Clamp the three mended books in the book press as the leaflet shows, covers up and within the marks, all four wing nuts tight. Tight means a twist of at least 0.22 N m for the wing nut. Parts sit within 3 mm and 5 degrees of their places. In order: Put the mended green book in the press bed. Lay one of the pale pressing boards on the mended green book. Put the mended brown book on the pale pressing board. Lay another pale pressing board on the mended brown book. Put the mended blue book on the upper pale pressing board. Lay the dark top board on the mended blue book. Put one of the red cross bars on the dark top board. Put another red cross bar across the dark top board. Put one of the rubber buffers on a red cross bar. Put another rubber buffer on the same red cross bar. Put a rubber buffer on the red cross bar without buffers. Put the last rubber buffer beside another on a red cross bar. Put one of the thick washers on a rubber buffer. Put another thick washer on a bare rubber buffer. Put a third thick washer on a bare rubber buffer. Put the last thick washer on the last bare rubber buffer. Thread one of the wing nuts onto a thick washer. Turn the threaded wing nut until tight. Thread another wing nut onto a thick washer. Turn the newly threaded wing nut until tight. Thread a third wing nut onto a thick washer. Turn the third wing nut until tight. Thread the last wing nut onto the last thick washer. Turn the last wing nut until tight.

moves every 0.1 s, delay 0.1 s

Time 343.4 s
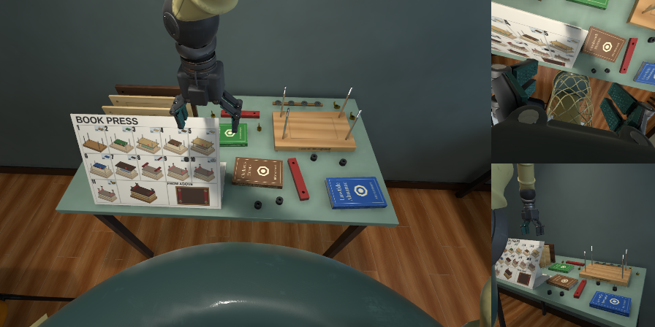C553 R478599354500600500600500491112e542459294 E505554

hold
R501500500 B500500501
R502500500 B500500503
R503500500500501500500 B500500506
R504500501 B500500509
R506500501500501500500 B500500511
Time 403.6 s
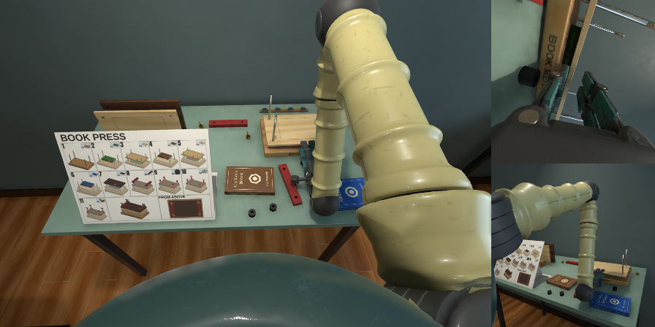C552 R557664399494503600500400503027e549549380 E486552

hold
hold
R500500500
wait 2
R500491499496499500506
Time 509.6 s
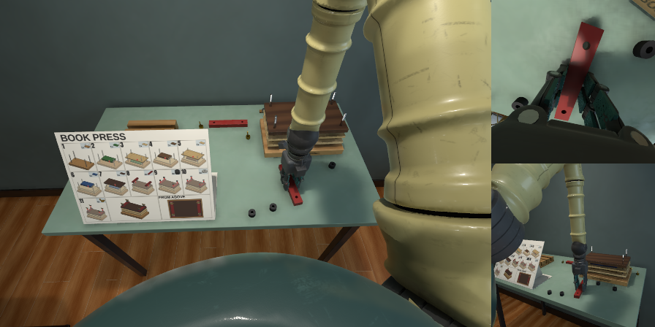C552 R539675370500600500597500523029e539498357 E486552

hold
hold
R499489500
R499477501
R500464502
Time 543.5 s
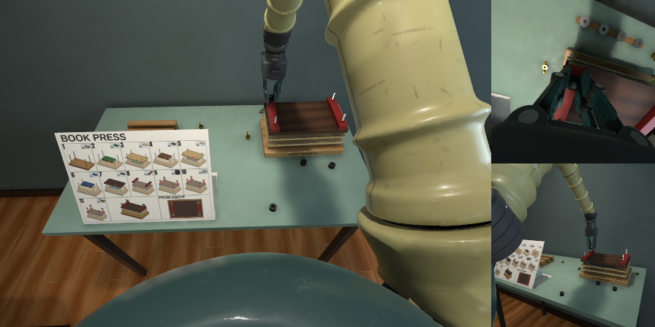C552 R523636442501600501600499506020e522497353 E486552

R499507499
R499505499
R499504499
R499504499
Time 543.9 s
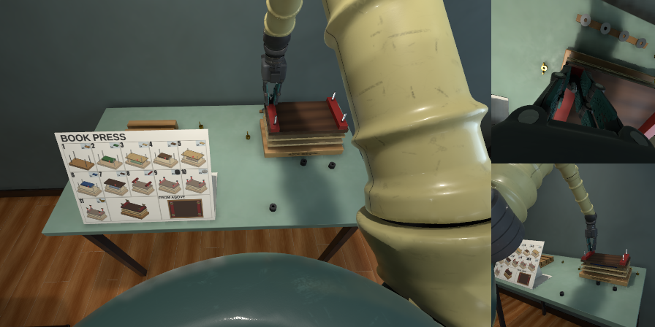C552 R523639442501600500600499506020e522498354 E486552

hold
hold
hold
R499501499500500500524
hold
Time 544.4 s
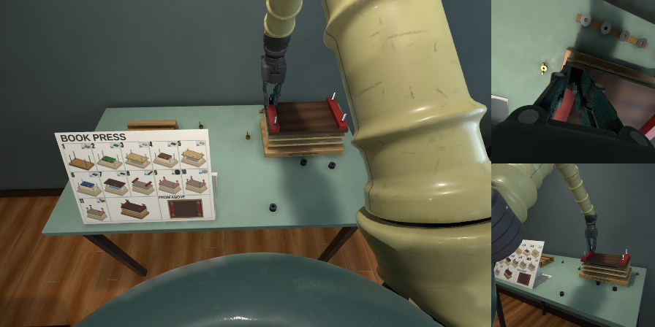C552 R523639442501600500600499506020e522499354 E486552

hold
hold
hold
hold
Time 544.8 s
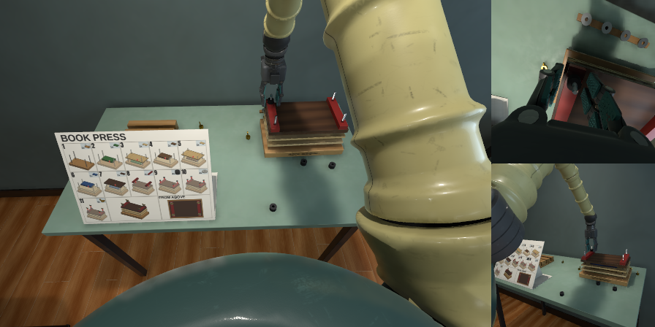C552 R523640441500600500600499506044e522499354 E486552

hold
R499488500
R499475499
R498465492
R498464482
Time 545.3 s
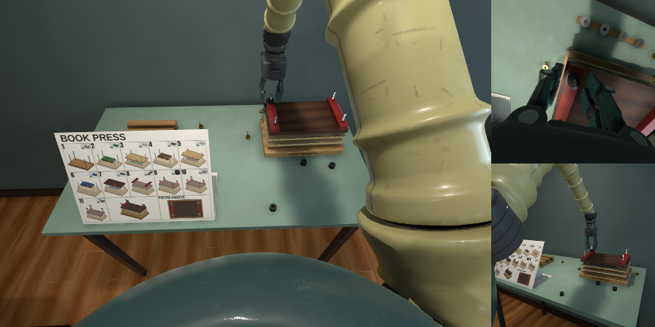C552 R523635441500600500600500506044e522496352 E486552

R499474469
R501487457499500500500
R501497452
R501501452e497479475
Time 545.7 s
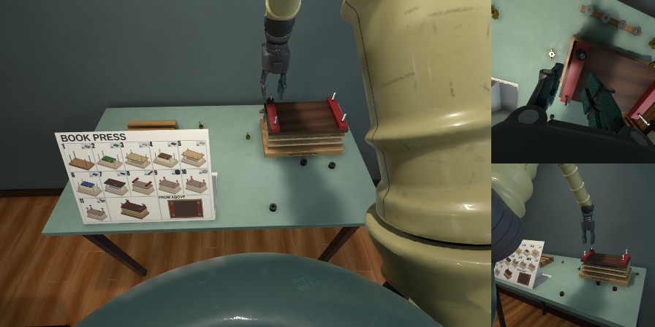C552 R523623429500600501600500506044e522483341 E486552

R500503451e496481476
R499504450e498482477
R498506451e498484480
R497510453e497488483
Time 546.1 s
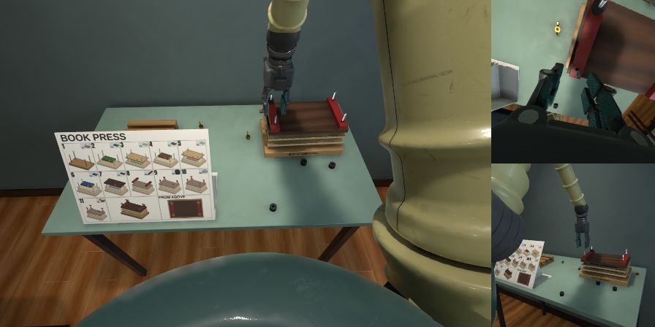C552 R523624407500600501600500506044e522474330 E486552

R497516456
R499522458
R501525459
R502527459
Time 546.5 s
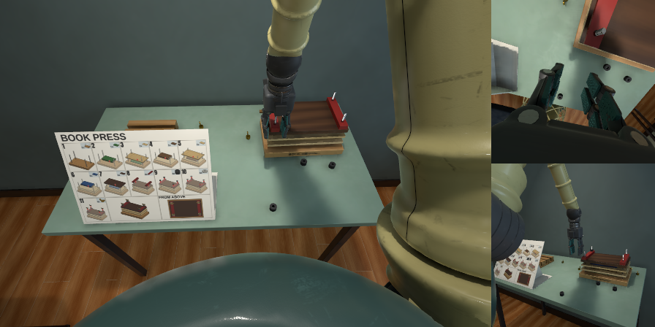C552 R522631387500600500600499506044e521470325 E486552

R501528460
R500529460
R501530460
R501530460
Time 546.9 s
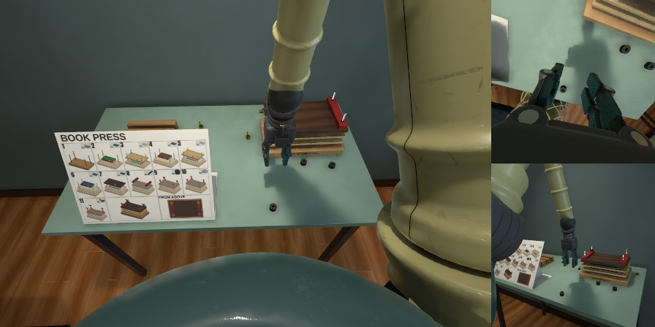C552 R523644369501600500600499506044e522473329 E486552

R500529460
R498527463
R499530473
R500533483
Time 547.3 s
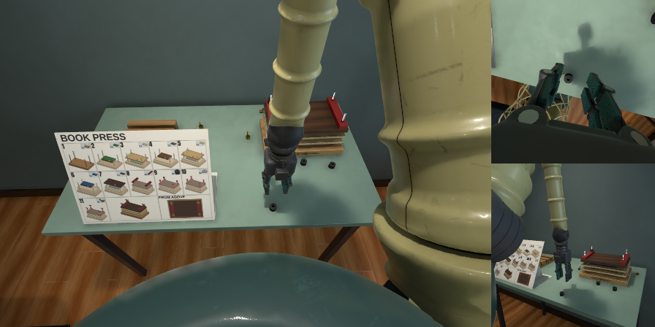C552 R523657352501600500600499506044e524480337 E486552

R500529492
R500521496
R500510497
hold
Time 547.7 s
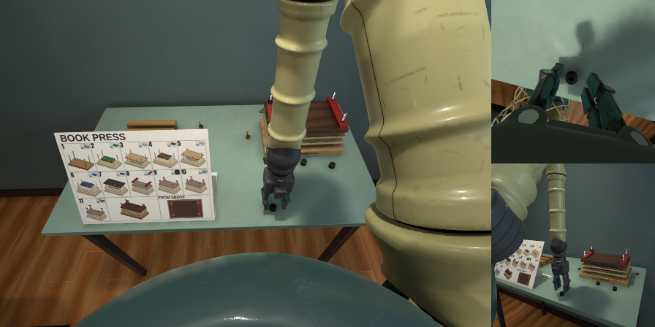C552 R523669347501600500600500506044e525491348 E486552

hold
hold
R498506500
R498511499500500500496
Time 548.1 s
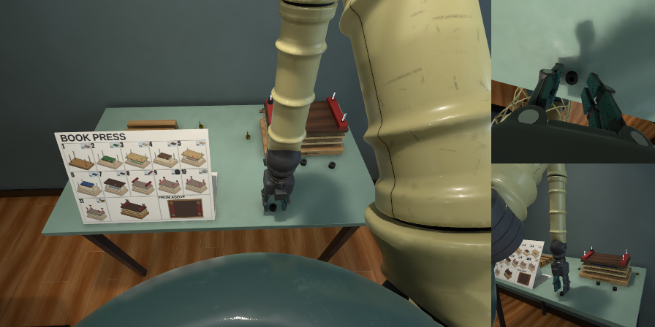C552 R523670347500600500600500506044e525492350 E486552

R498511499
R499508500500500500495
R500506499
R500504499
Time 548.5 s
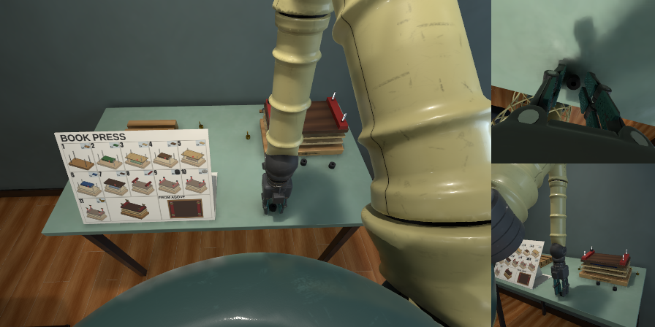C552 R522675346500600500600500506036e525497353 E486552

hold
hold
R500500499500500500497
hold
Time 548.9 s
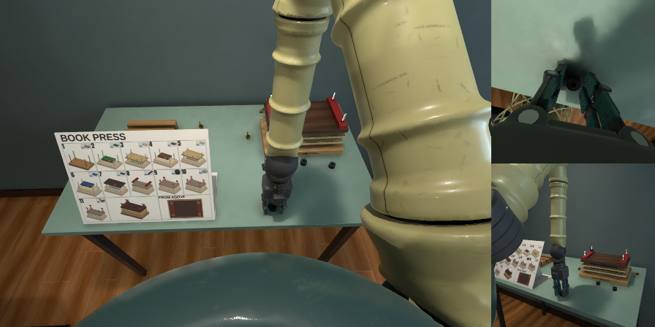C552 R522675346500600500600500506033e525498354 E486552

R500500500500500500468
hold
hold
hold
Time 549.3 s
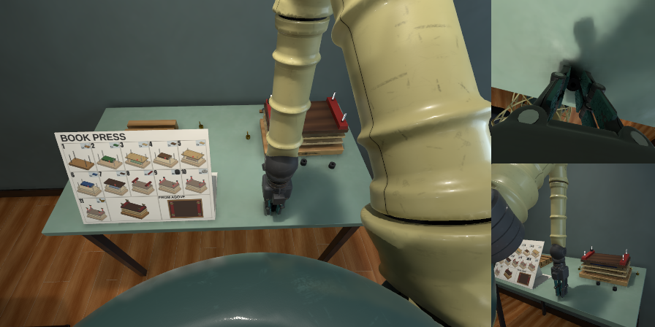C552 R522676346500600500600500506020e525498354 E486552

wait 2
R500488500
R500476502
R501468509
R502464518
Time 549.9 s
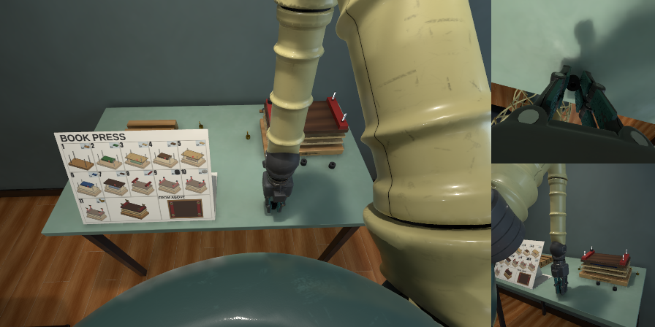C552 R522670347500600500600500506020e525492350 E486552

R501465528500500500500
R500467535
R499469535
R500469536
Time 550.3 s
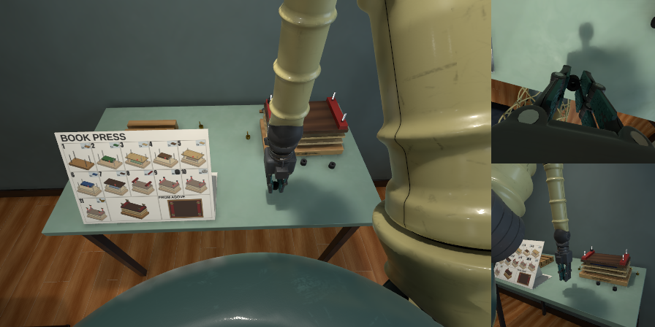C552 R523655358500600500600500506020e524479337 E486552

R502469535
R504469535
R504469535e496490486
R502470537e494493488
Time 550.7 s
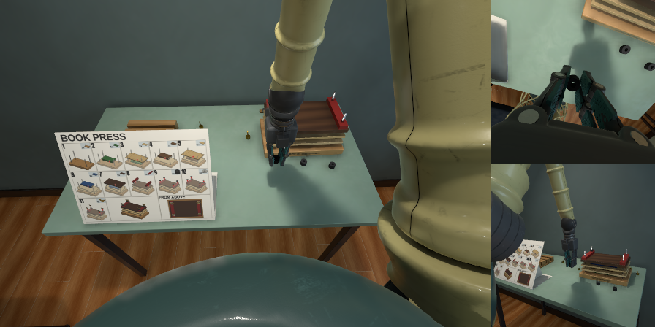C552 R524641373500600500600500506020e524472328 E486552

R501474539
R502477542
R503480544
R503485543
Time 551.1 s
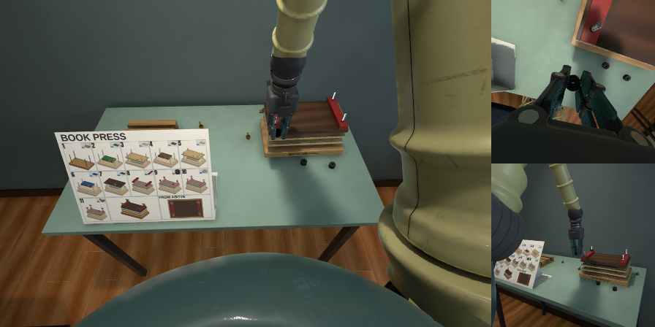C552 R525629391500600500600500506020e523471326 E486552

R502491539
R502498531
R501506520
R500511509
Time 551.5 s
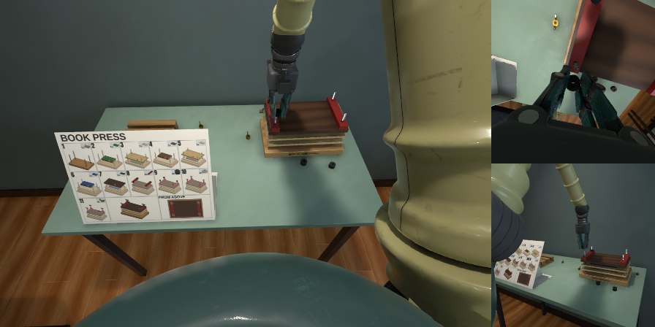C552 R526625408500600500600500506020e523475331 E486552

R499508503
R499503500
hold
hold
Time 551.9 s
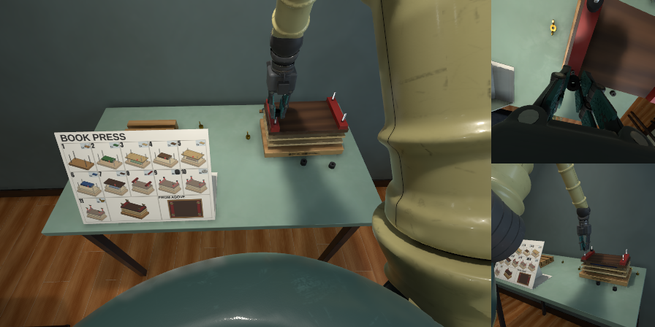C552 R526628410500600500600500506020e523477334 E486552

hold
R499501501
R498502501
R498502501
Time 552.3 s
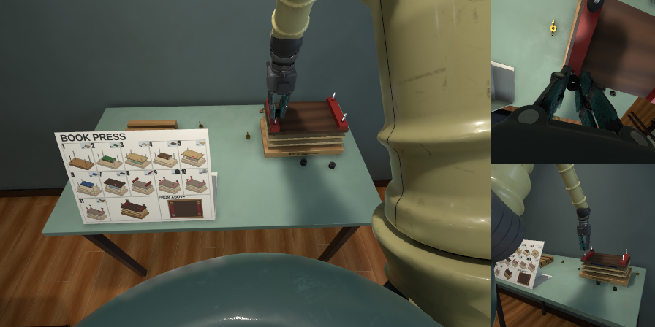C552 R526628411500600500600500506020e523477334 E486552

hold
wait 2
R500500500
R500501500
R500502500
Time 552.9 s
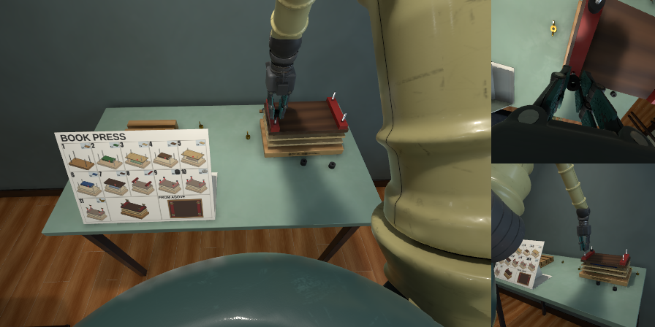C552 R525629411500600500600500506020e523478335 E486552

R499503500
R499503500
R499504499
hold
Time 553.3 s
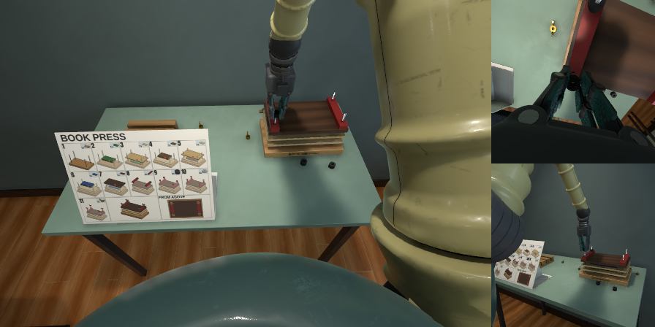C551 R525630411500600500600500506020e523478336 E486552

hold
hold
hold
hold
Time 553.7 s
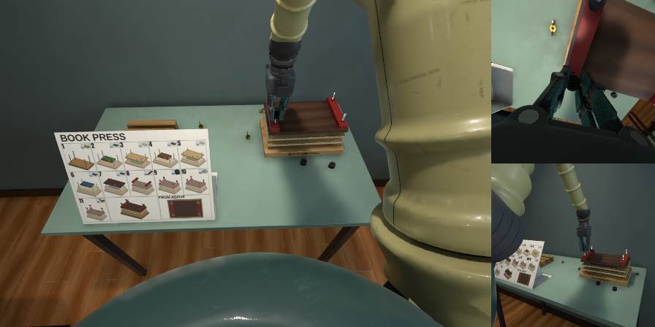C552 R525631411500600500600500506020e523479336 E486552

R499503500
R499507499
R499509499
R498510499
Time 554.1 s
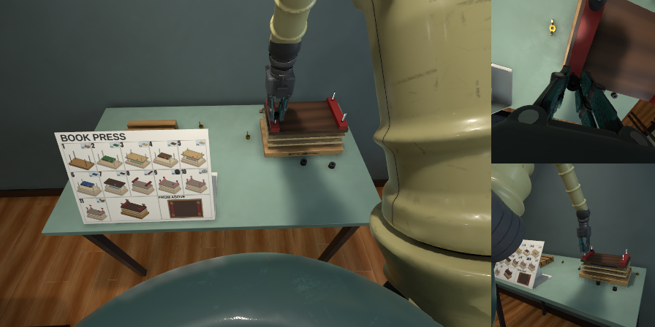C551 R525632411500600500600500506020e523479337 E486552

R498510500
R497509500
R498508500
R498508500
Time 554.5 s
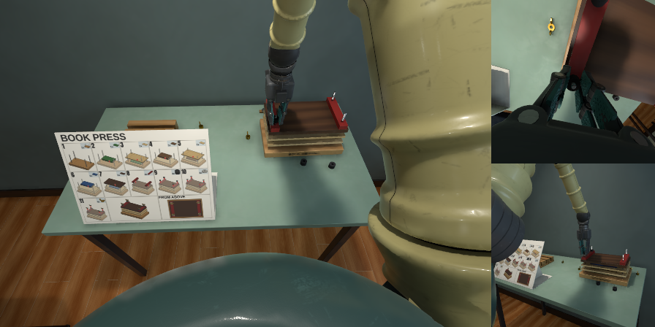C551 R525636411501600500600499506020e522482339 E486552

R499506500
R499505499
R499505499
R499507500
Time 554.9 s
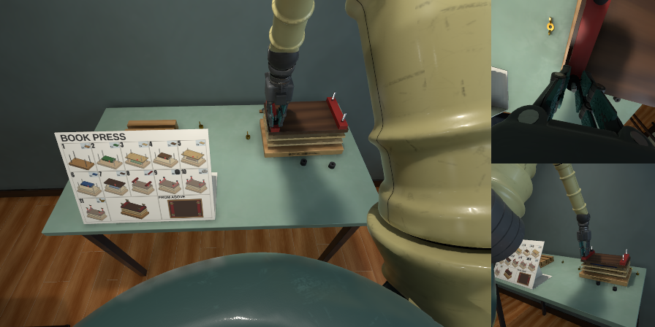C551 R525638411501600500600499506020e522483340 E486552

hold
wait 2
R499504499
R500501499
R500500499
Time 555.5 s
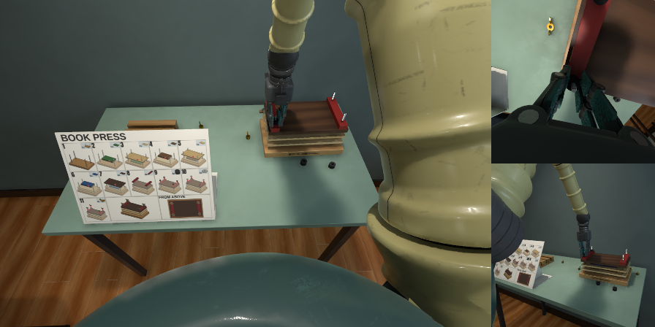C551 R525638411501600500600499506020e522483340 E486552

hold
hold
R500499499
hold
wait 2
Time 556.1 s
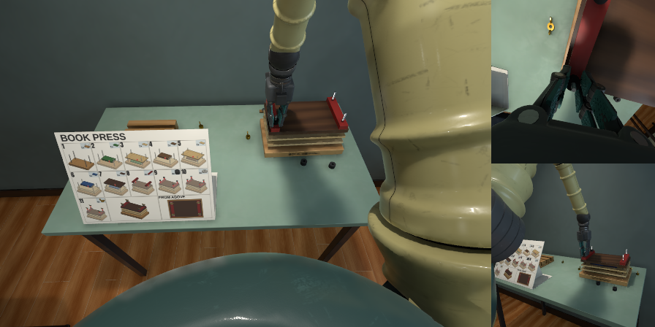C552 R525638411500600500600500506020e523482340 E486552

hold
R500500499
R500501499
R499502499
R499503499
R499504499
R499505499
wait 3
R499504499
R499503499
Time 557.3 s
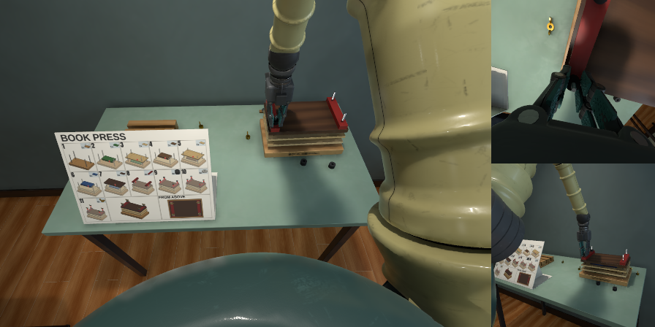C552 R525638411501600501600499506020e523483340 E486552

R500502499
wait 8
R500501499
R500499500
hold
hold
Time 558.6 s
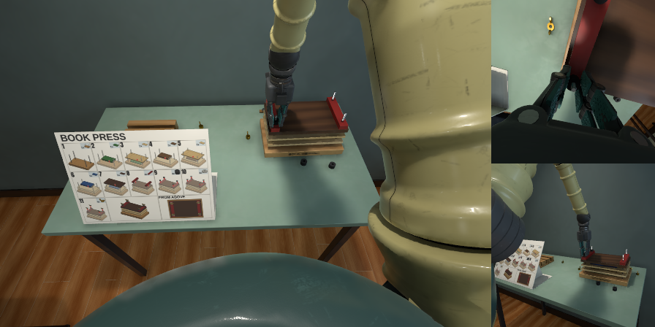C552 R525638411500600500600500506020e523482340 E486552

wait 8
R500501499
hold
R500502499
R500503499
hold
hold
hold
R500502500
R500501500500500500515
R500501500500500500503
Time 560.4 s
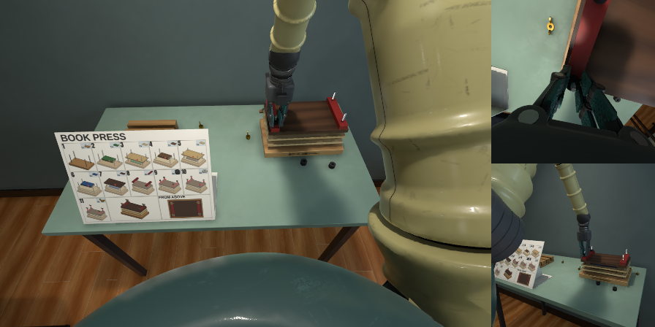C552 R526638411500600500600500506020e523482340 E486552

hold
R500500501
hold
R500499501
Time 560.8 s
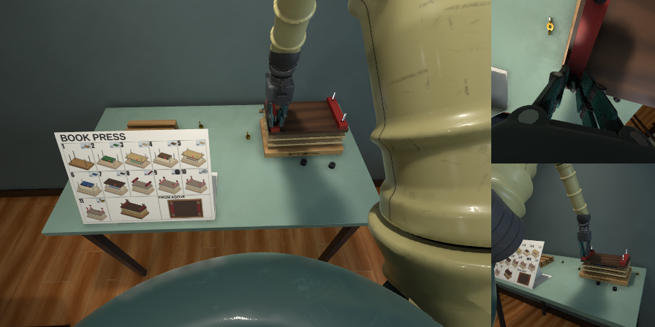C552 R526638411500600500600500506023e524483340 E486552

hold
R500499501
R500499501
hold
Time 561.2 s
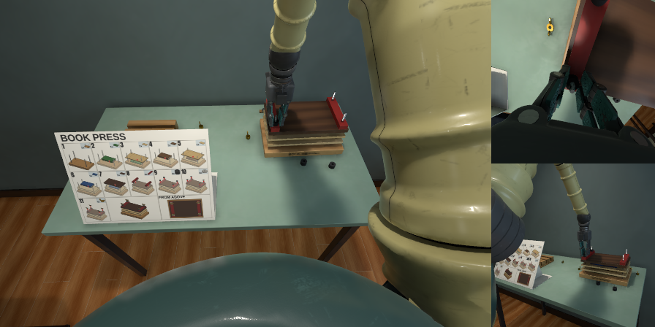C552 R526638411500600500600500506023e524483340 E486552

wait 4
R499500500500500500521
hold
hold
hold
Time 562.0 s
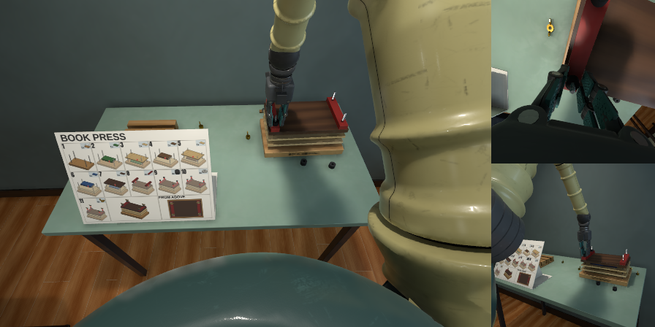C552 R526638412500600500600500506035e523483341 E486552

hold
hold
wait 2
R501489500
R502478499
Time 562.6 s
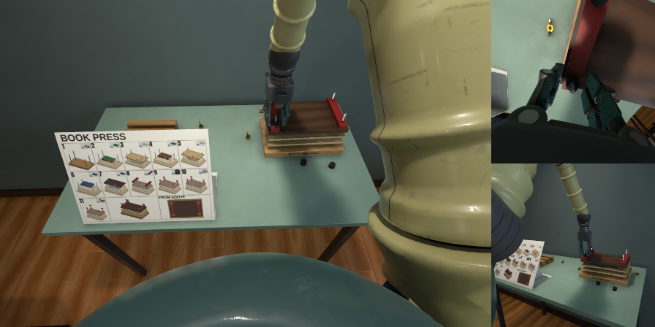C552 R526637411500600500600500506044e524483340 E486552

R504469492e499481479
R508468484
R514482477
R519502473
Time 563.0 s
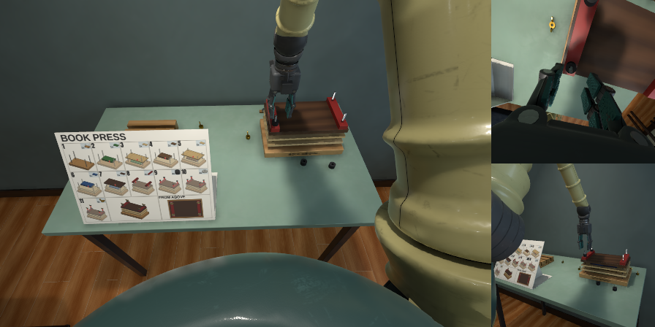C551 R529625407500600501600500506044e524475332 E486552

R521518473
R521526475
R522531479
R524535484
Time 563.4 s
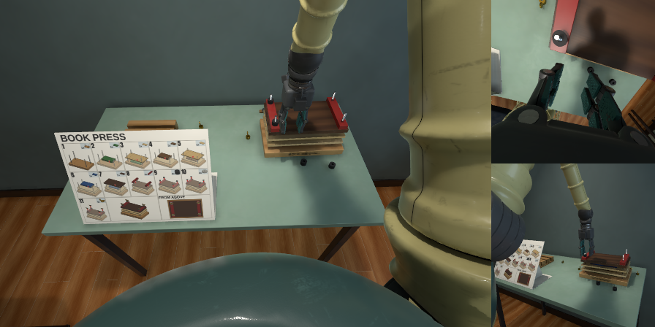C552 R538633395500600500600500506044e531473331 E486552

R526537489
R526538493
R524538495
R521538495
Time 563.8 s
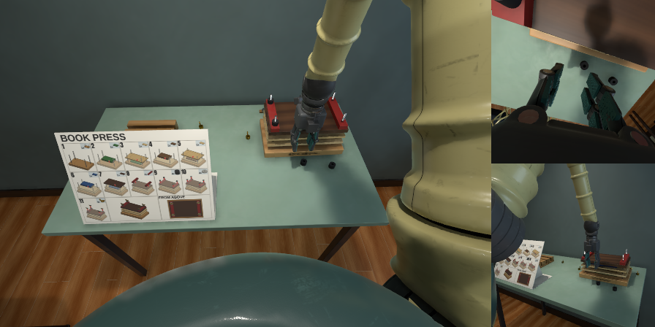C552 R549650391500600500600500506044e541481342 E486552

R515536498
R509533502
R504525503
R501517501
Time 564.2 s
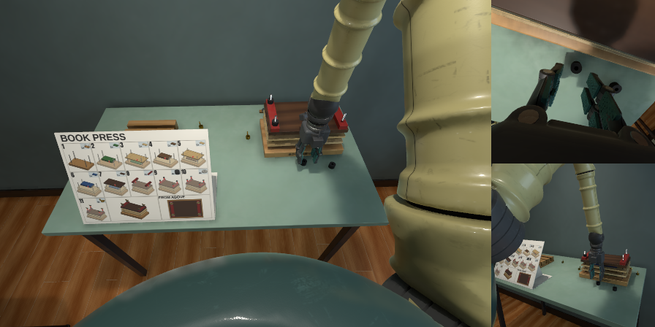C552 R555666391500600500600500506044e548492353 E486552

R500507500
hold
hold
hold
hold
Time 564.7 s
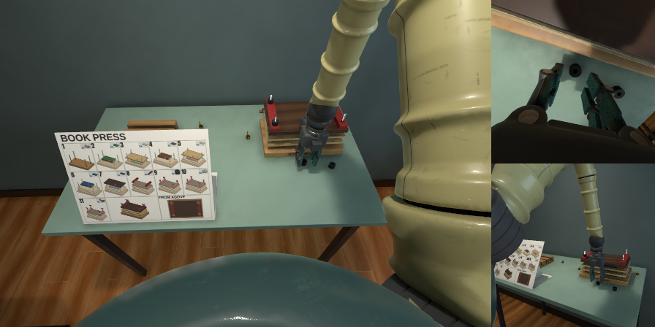C552 R555669391500600500600500506044e549496356 E486552

R499508500
R499515500500500500496
R500516500
R501512500500500500495
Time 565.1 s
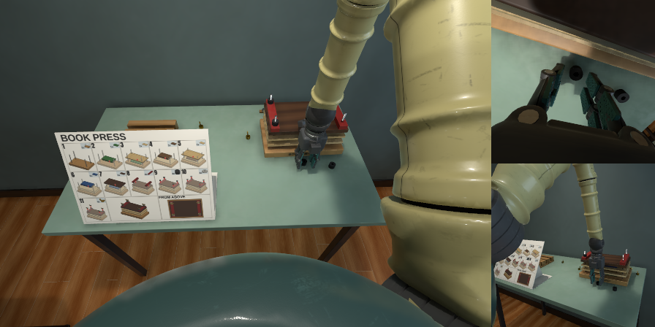C552 R555673391500600500600500506040e550499358 E486552

R500507499
R500503499
R500502499
hold
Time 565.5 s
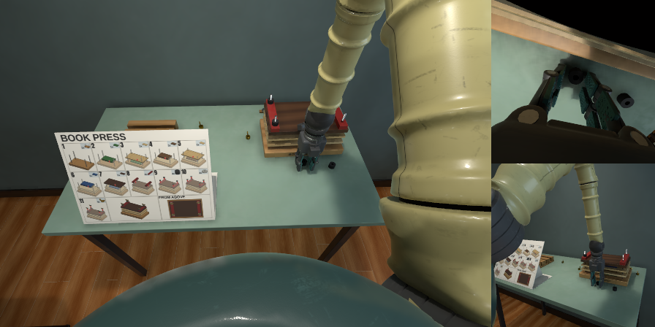C552 R555676391500600500600500506036e550502361 E486552

hold
R499499500500500500496
hold
hold
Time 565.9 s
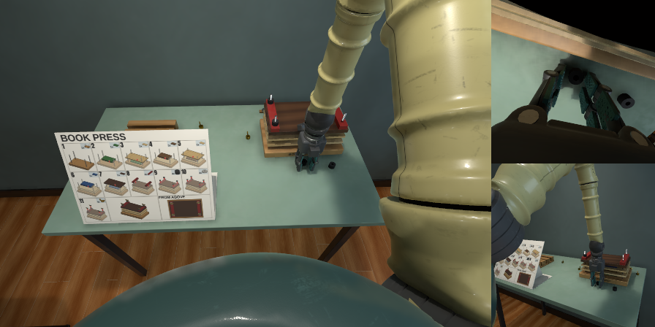C552 R555676391500600500600500506033e550502361 E486552

hold
R500500499500500500468
hold
hold
